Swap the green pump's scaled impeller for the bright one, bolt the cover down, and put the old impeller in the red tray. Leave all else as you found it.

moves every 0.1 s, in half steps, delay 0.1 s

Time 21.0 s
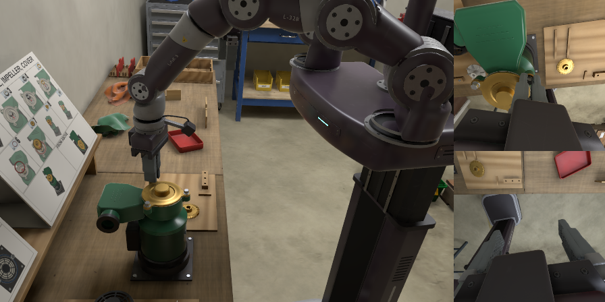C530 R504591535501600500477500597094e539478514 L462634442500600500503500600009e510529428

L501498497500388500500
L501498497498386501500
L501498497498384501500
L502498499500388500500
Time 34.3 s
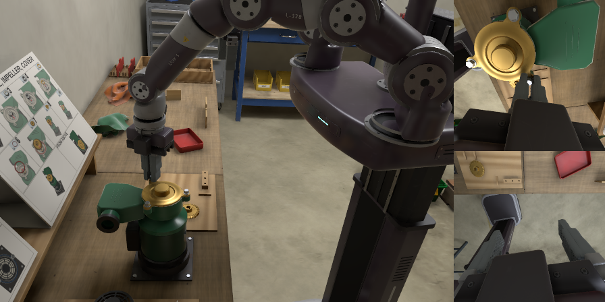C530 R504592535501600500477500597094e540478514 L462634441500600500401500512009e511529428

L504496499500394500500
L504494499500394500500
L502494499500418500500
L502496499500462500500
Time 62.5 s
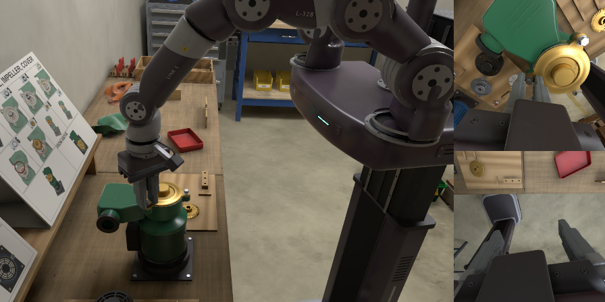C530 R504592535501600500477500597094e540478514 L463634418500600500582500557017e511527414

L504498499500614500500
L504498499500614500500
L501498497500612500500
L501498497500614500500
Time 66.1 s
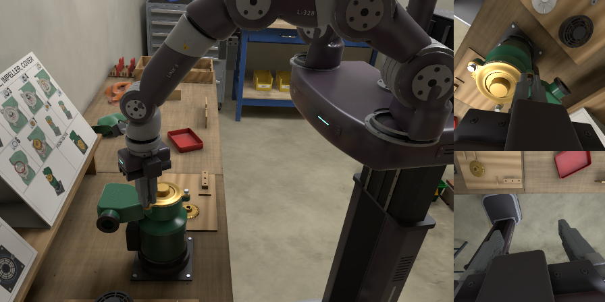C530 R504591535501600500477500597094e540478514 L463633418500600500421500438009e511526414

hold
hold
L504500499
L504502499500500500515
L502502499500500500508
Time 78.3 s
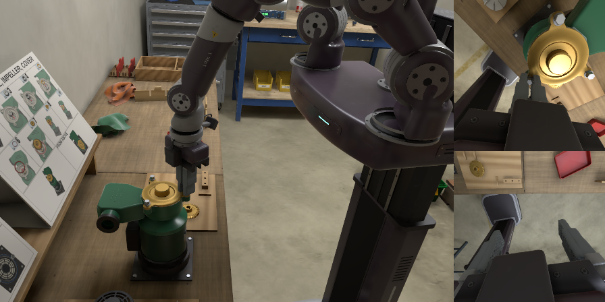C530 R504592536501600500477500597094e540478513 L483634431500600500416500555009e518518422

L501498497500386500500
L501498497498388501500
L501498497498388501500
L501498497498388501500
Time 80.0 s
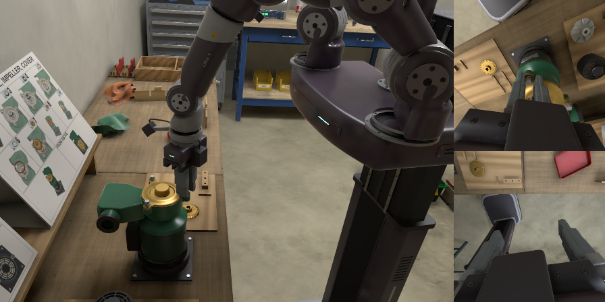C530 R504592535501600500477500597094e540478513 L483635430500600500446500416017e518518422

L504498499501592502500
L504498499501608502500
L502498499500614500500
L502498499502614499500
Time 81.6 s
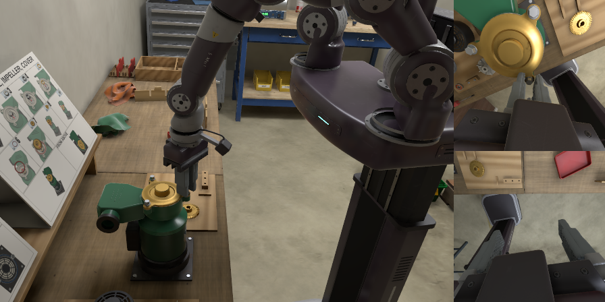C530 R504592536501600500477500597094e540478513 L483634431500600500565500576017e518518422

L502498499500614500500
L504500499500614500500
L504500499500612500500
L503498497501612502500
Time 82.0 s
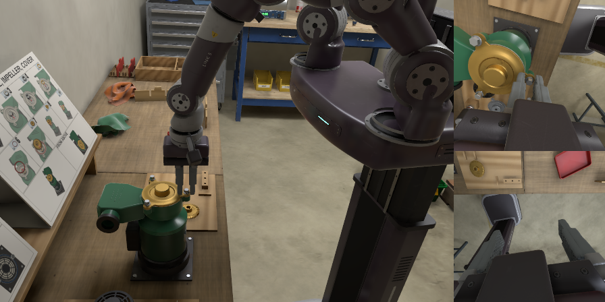C530 R504592536501600500477500597094e540478513 L483635431500600500599500487017e518518423

L501498497503612501500
L501498497502614499500
L502498499500606500500
L502498499500566500500
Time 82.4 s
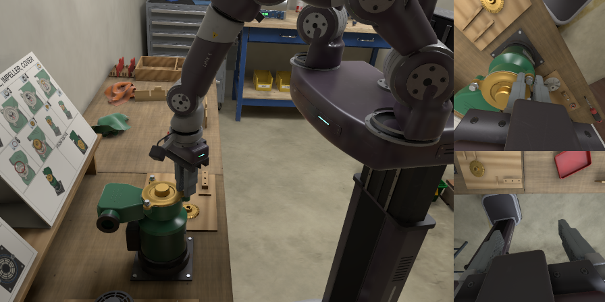C530 R504592535501600500477500597094e540478513 L483634431500600500556500417017e518518422

L504498499500522500483
hold
hold
hold
L502498499500492500500
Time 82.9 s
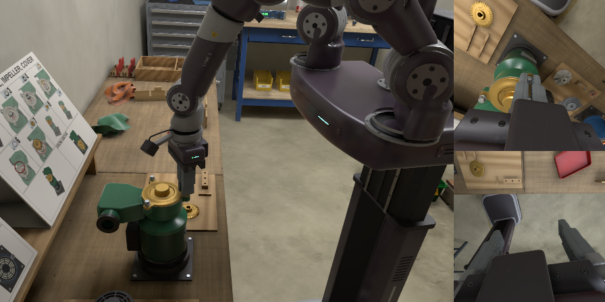C530 R504592535501600500477500597094e540478513 L483634431500600500548500412009e518518422

L502498499500450500500
L502498499500408500500
L502498499500390500500
L502498499498386501500
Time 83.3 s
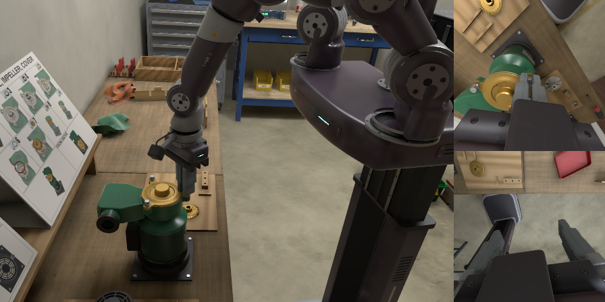C530 R504591535501600500477500597094e540478513 L483634430500600500582500443009e518518422

L502498499498386501500
L502498499500388500500
L502498499500388500500
L502498499500388500500
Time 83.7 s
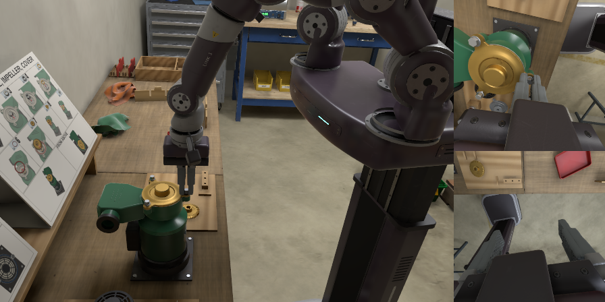C530 R504592535501600500477500597094e540478513 L483634430500600500596500527009e518518422

L502498499500386500500
L502498499500386500500
L500498500498386501500
L500498500498386501500
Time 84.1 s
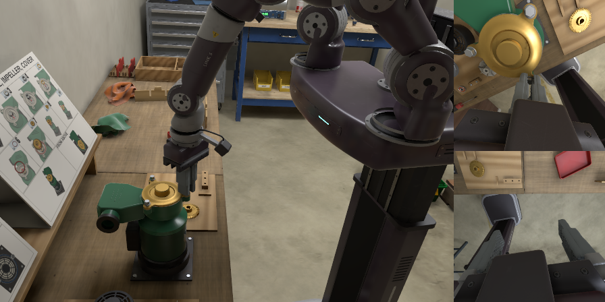C530 R504592536501600500477500597094e540478513 L483634431500600500541500591009e518518423

L499498498501386502500
L499498498501386502500
L499498498500386500500
L501498497500388500500
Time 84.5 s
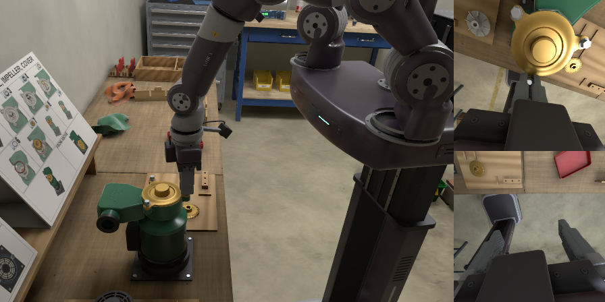C530 R504592536501600500477500597094e540478513 L483634431500600500466500594009e518518422

L501498497498386501500
L501498497498386501500
L501498497498386501500
L501498497498388501500
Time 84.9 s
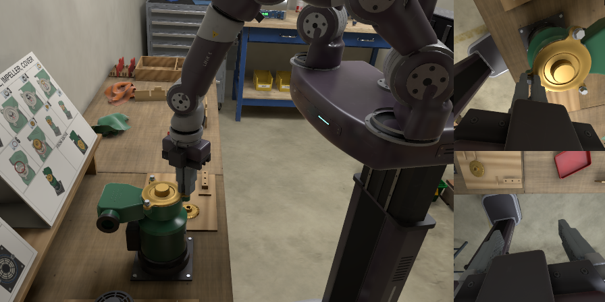C530 R504592536501600500477500597094e540478513 L483634431501600500403501524009e518518422

L501498497499388503500
L501498497499388503500
L501498497500388500500
L501498497500394500500
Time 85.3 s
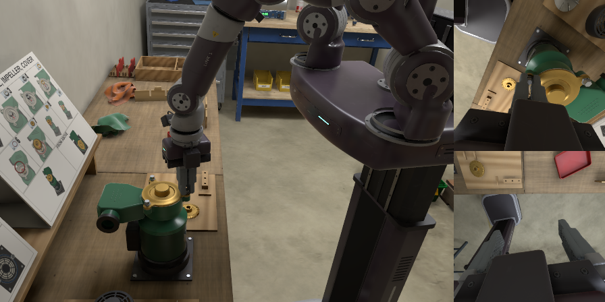C530 R504592536501600500477500597094e540478513 L483634431500600500419500442009e518518422

L501498497498434501500
hold
hold
L503498497500500500500
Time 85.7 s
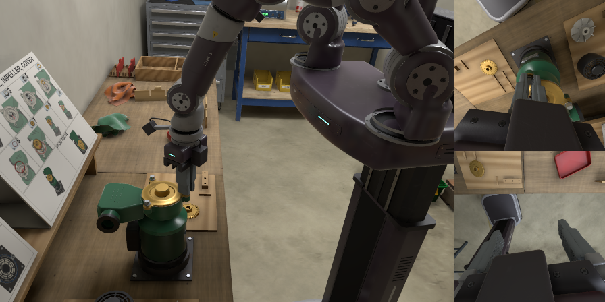C530 R504592536501600500477500597094e540478513 L483634431500600500448500415009e518518422

hold
L503498497500500500515
L503498497500500500508
hold
hold
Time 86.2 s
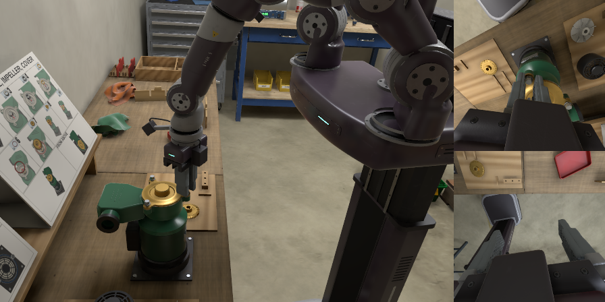C530 R504592535501600500477500597094e540478513 L483634430500600500448500414017e518518422

L502500499500508500500
L502500499500548500500
L502498499501592502500
L504498499501610502500
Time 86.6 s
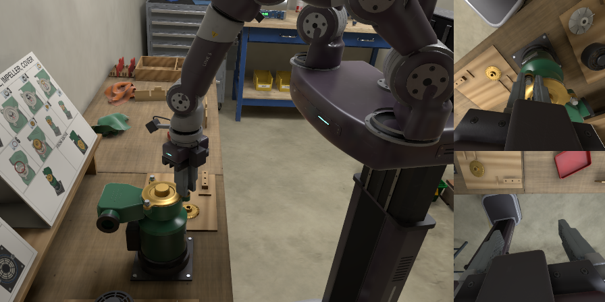C530 R504592536501600500477500597094e540478513 L483634431500600500421500439017e518518422

L504498499500614500500
L502498499502614499500
L501498497502612499500
L501498497500612500500
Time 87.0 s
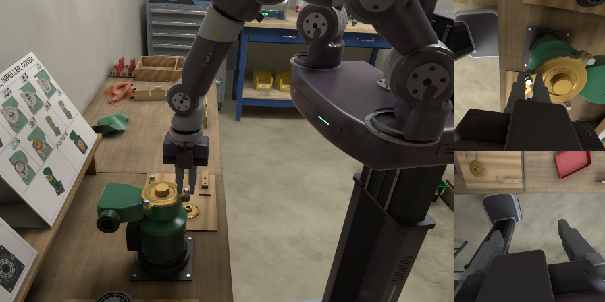C530 R504592536501600500477500597094e540478513 L483634431500600500401500510017e518518422

L504498499500614500500
L504500499500612500500
L502500499502612499500
L502498499502614499500
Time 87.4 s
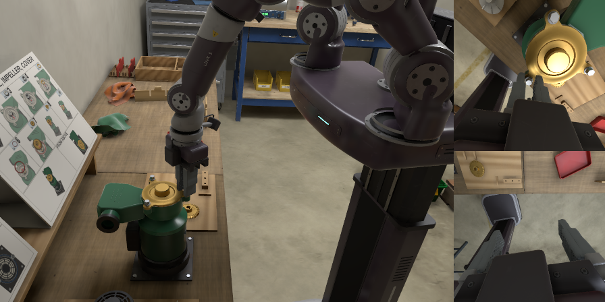C530 R504592536501600500477500597094e540478513 L483634431500600500453500589017e518518422

L503498497500612500500
L503498497500612500500
L502498499500612500500
L502498499500612500500
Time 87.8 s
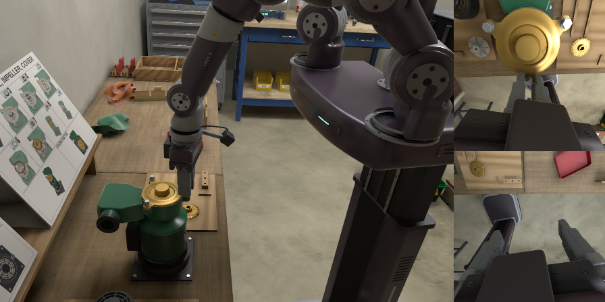C530 R504592535501600500477500597094e540478513 L483634430500600500527500596017e518518422

L504498499502614499500
L504498499502616499500
L501500497501614502500
L501500497501614502500
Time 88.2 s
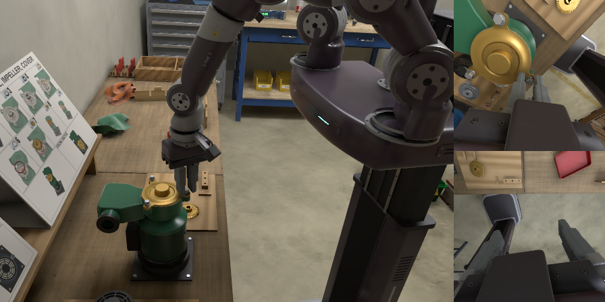C530 R504592535501600500477500597094e540478513 L483634431500600500595500530017e518518422

L504498499500612500500
L502498499500614500500
L502498499500614500500
L504498499502614499500
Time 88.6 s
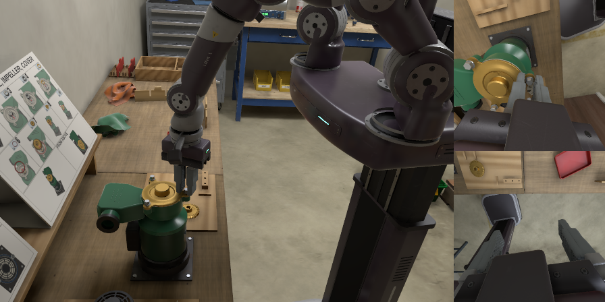C530 R504592536501600500477500597094e540478513 L483634431500600500585500447017e518518423

L503498497502606499500
L501498497501564502500
L502498499501520502483
hold
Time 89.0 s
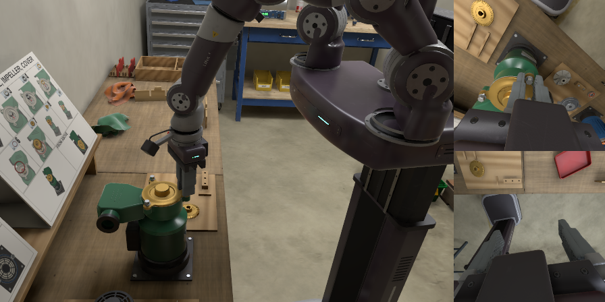C530 R504592535501600500477500597094e540478513 L483634431500600500548500412017e518518422

L502498499500500500500
L502498499
L502498499500492500500
L502498499500450500500
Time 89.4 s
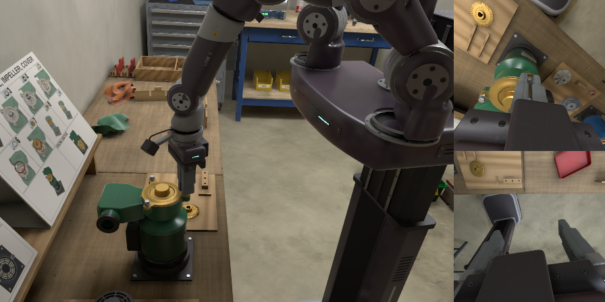C530 R504592535501600500477500597094e540478513 L483634431500600500550500413009e518518422

L502498499500408500500
L502498499500390500500
L502498499500388500500
L502498499498388501500
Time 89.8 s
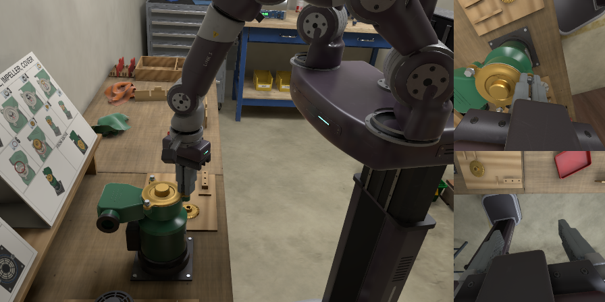C530 R504591535501600500477500597094e540478513 L483634430500600500596500473009e518518422

L502498499498386501500
L502498499500386500500
L502498499500386500500
L502498499500388500500
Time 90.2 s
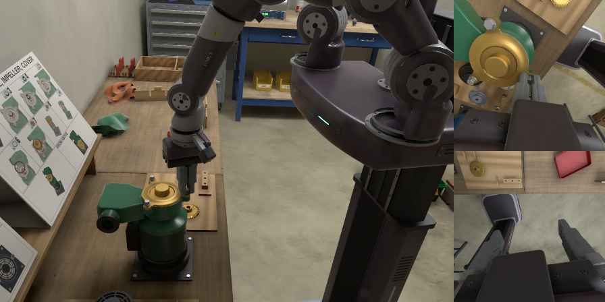C530 R504592535501600500477500597094e540478513 L483634431500600500582500557009e518518422

L502498499500388500500
L502498499500386500500
L500498500500386500500
L499498498500386500500
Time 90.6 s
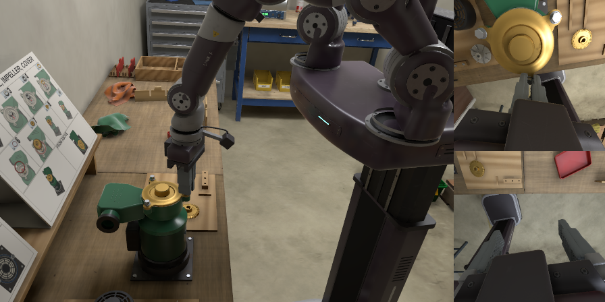C530 R504591535501600500477500597094e540478513 L483634431500600500510500600009e518518422

L499498498500386500500
L501498497498386501500
L501498497498386501500
L501498497498388501500
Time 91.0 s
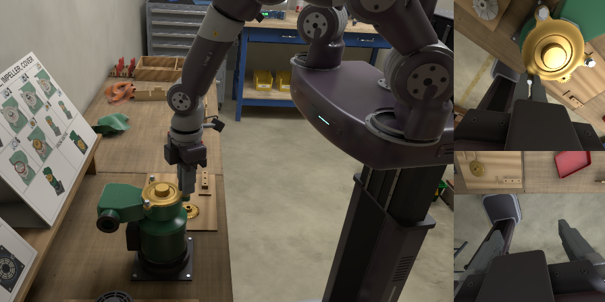C530 R504592536501600500477500597094e540478513 L483634431500600500430500571009e518518422

L501498497498388501500
L501498497499386503500
L501498497501384502500
L501498497500386500500
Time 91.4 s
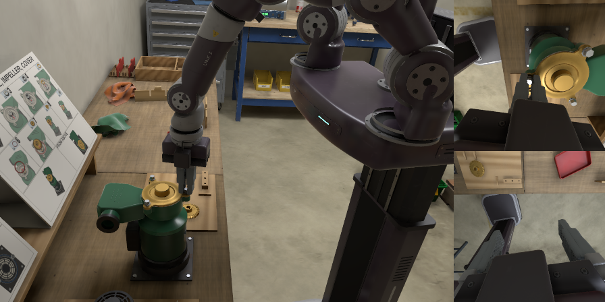C530 R504592536501600500477500597094e540478513 L483634431500600500400500491009e518518422

L501498497498388501500
L501498497498388501500
L501498497498394501500
L501498497500434500500
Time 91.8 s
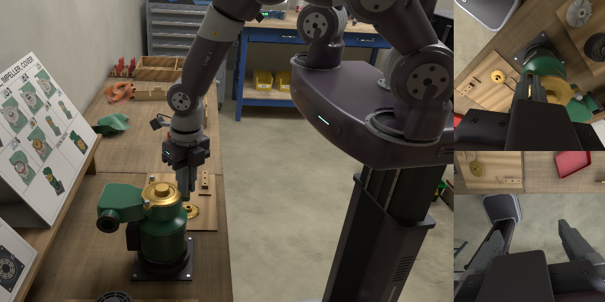C530 R504592536501600500477500597094e540478513 L483634431500600500433500426009e518518422

hold
hold
L501498497498500501514
L501498497498500501508
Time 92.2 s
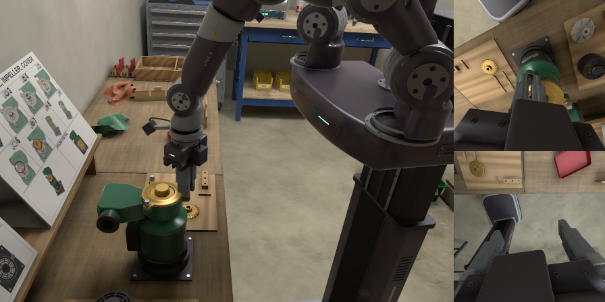C530 R504592536501600500477500597094e540478513 L483634431500600500448500414009e518518422

hold
L504500499
L504500499500508500500
L504498499502548499500
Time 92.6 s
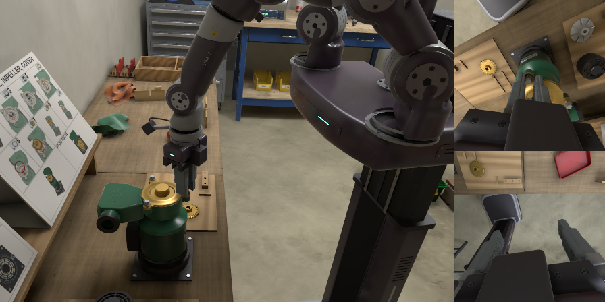C530 R504592535501600500477500597094e540478513 L483634431500600500448500415017e518518423

L504498499503592501500
L504498499501610502500
L504498499500614500500
L502498499502614499500
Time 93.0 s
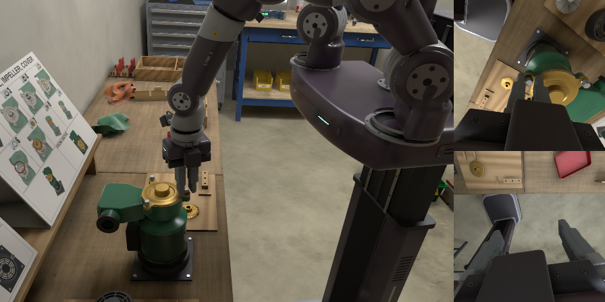C530 R504592535501600500477500597094e540478513 L483634431500600500406500467017e519517422

L501498497502614499500
L501498497500614500500
L502498499500614500500
L502500499502614499500
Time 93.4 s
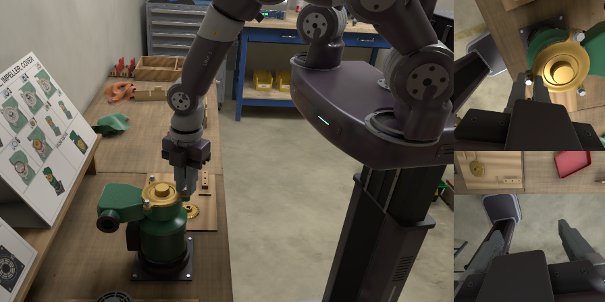C530 R504592535501600500477500597094e540478513 L483634431500600500414500551017e519518422

L503500497502614499500
Re502500499 L503498497500614500500e494496500
L502498499500614500500
L502498499503614501500
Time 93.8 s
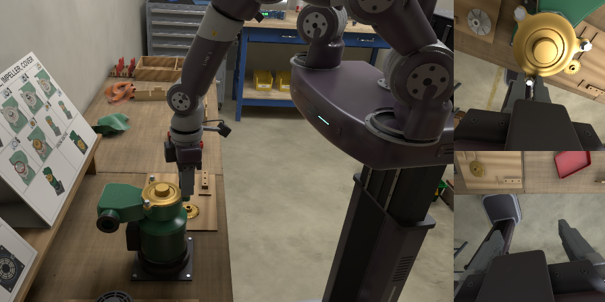C530 R504591536500600501477500597094e540479513 L483634430500600500485500599017e518517422

L502498499503612501500
L502498499500612500500
L502498499500612500500
L501498497500614500500
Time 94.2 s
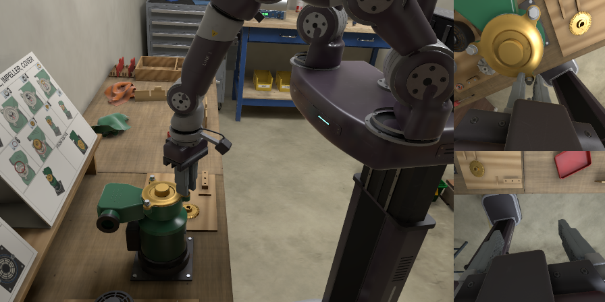C530 R504592536501600500477500597094e540479513 L483634431500600500573500568017e518517423

L503498497500612500500
L504498499501614502500
L502498499501614502500
L502498499500614500500
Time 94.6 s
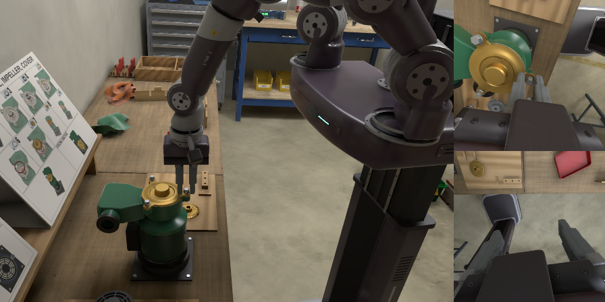C530 R504592536501600500477500597094e540479513 L483634431500600500600500498017e518517423

L504500499502612499500
L503500497502614499500
L501498497500604500500
L502498499501564502500
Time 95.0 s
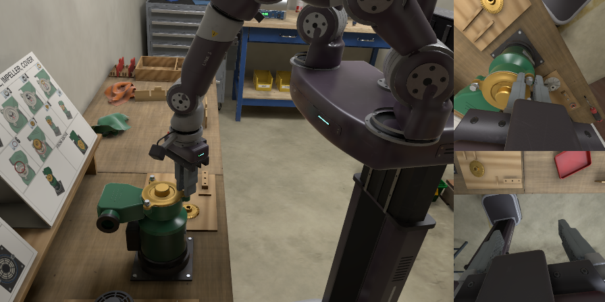C530 R504592535501600500477500597094e540479513 L483634431500600500557500418017e518517423

L502498499501522502483
L503498497500504500500
hold
hold
hold
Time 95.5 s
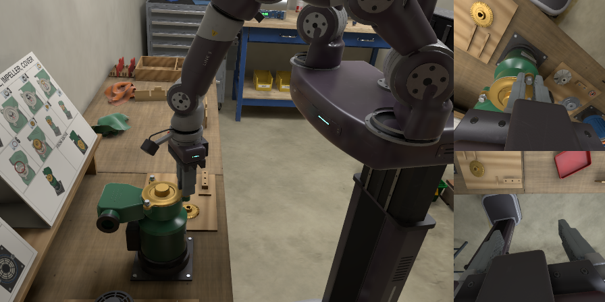C530 R504592536501600500477500597094e540479513 L483634430500600500548500412017e518517422

hold
hold
hold
L502498499500492500500
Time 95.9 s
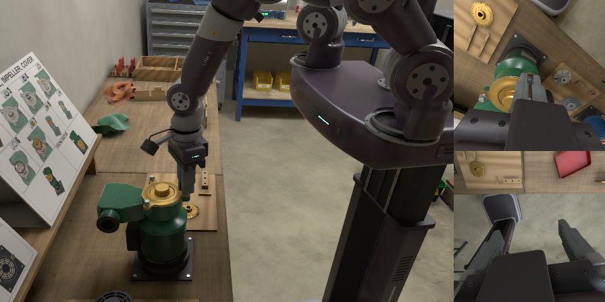C530 R504592536501600500477500597094e540479513 L483634431500600500548500412009e518517422

L502498499500450500500
L502498499500406500500
L502498499500388500500
L502498499498386501500
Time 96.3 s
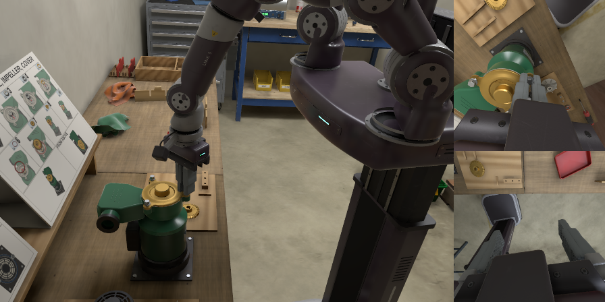C530 R504591535501600500477500597094e540479513 L483634430500600500589500454009e518517422

L502498499498386501500
L502498499500386500500
L502498499500386500500
L502498499500384500500
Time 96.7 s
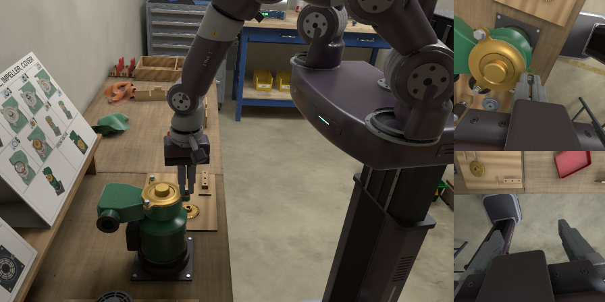C530 R504592535501600500477500597094e540479513 L483634430500600500592500540009e518517422

L500498500500384500500
L500498500500384500500
L500498500500386500500
L500498500498386501500
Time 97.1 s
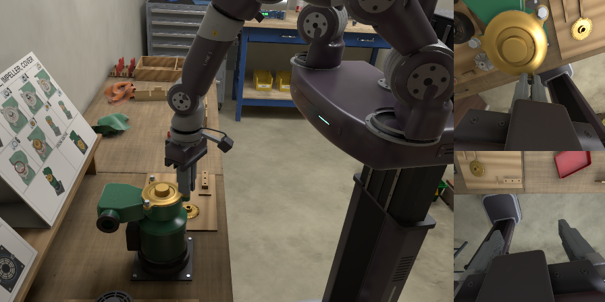C530 R504591535501600500477500597094e540479513 L483634431500600500527500596009e518517422

L499498498498384501500
L499498498501384502500
L499498498501386502500
L499498498500386500500
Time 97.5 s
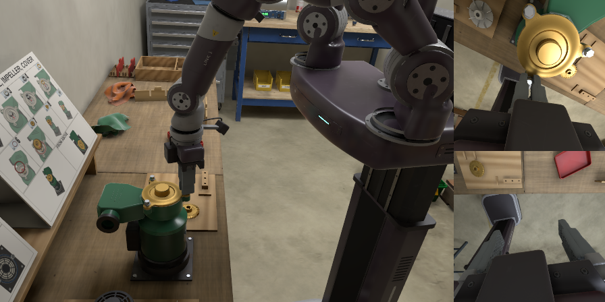C530 R504592536501600500477500597094e540479513 L483634431500600500443500582009e518517422

L499498498498384501500
L501498497498386501500
L501498497499384503500
L501496497499384503500
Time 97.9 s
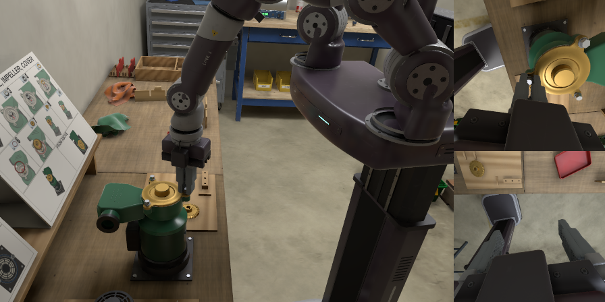C530 R504592536501600500477500597094e540479513 L483634431500600500400500507009e518517423

L501494497500384500500
L501494497500392500500
L501496497498434501500
L504498499498480501500
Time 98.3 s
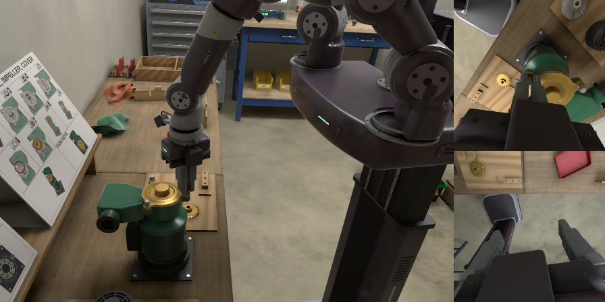C530 R504592536501600500477500597094e540479513 L483633431500600500421500439009e518517422

hold
hold
L503500497
L503502497500500500514
L501502497500500500508
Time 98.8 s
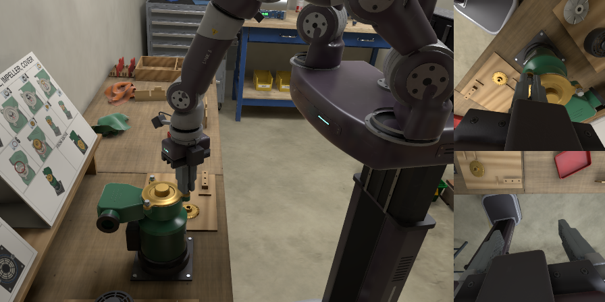C530 R504592535501600500477500597094e540479513 L483633431500600500421500438009e518517423

hold
hold
L504496499501502502533
L504484499501518502500
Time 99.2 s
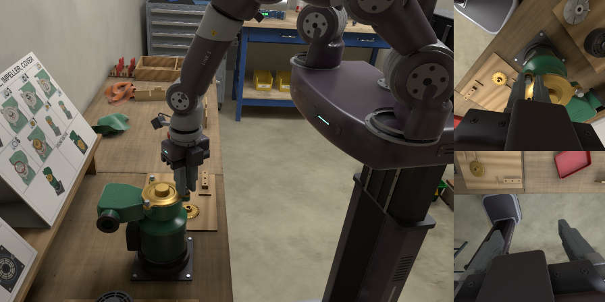C530 R504592535501600500477500597094e540479513 L483634430500600500421500438017e518517423

L497474499502538499500
L480474498502556499500
L459480497500572500500
L446492495500582500500
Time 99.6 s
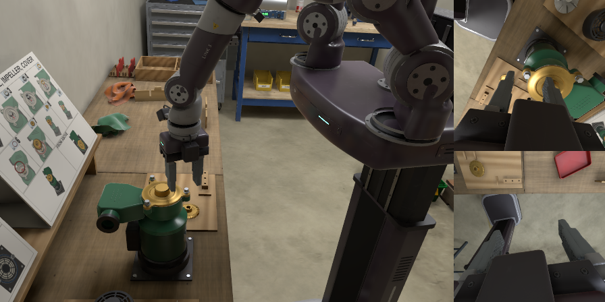C530 R504591536501600500477500597094e540479513 L481630430500600500408500461050e519515422

L446504495500582500500
L463514495500566500500
L484520497501546502500
L499522498501526502500
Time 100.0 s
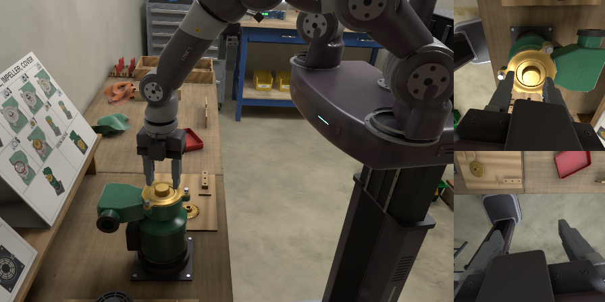C530 R504592535501600500477500597094e540479513 L470630430501600500402501519050e514521421

L504518499501510502500
L504510499
L502502499500500500460
L502500499500500500460
